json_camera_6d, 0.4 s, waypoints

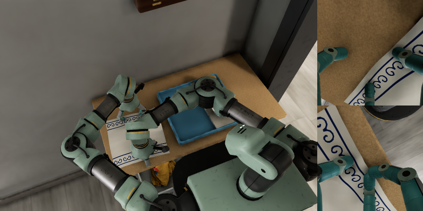R -53 218 1046, 7 57 82, -64 66 -40, 17, tips 0 -37 146, 5 2 139, -6 2 139. L -130 25 1170, -1 41 91, 99 16 -6, 77, tips 0 46 147, 40 -23 147, -40 -24 146. Base. Camera 1006, -5 -54 -84
{"right": {"position": [-0.053, 0.218, 1.046], "rotation": [0.765, 0.495, -0.411, -0.639, 0.658, -0.398], "gripper": 0.017, "thumb": [0.000, -0.037, 0.146], "index": [0.005, 0.002, 0.139], "middle": [-0.006, 0.002, 0.139]}, "left": {"position": [-0.130, 0.025, 1.170], "rotation": [0.168, -0.899, 0.405, 0.986, 0.157, -0.061], "gripper": 0.077, "thumb": [0.000, 0.046, 0.147], "index": [0.040, -0.023, 0.147], "middle": [-0.040, -0.024, 0.146]}, "base": [0.000, 0.000, 0.000]}

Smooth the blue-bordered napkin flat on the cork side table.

{"right": {"position": [-0.053, 0.217, 1.048], "rotation": [0.764, 0.502, -0.407, -0.643, 0.651, -0.404], "gripper": 0.080, "thumb": [0.000, -0.052, 0.147], "index": [0.040, 0.023, 0.147], "middle": [-0.041, 0.024, 0.146]}, "left": {"position": [-0.130, 0.026, 1.171], "rotation": [0.168, -0.895, 0.413, 0.986, 0.152, -0.070], "gripper": 0.083, "thumb": [0.000, 0.052, 0.147], "index": [0.040, -0.023, 0.147], "middle": [-0.045, -0.025, 0.147]}, "base": [0.000, 0.000, -0.001]}
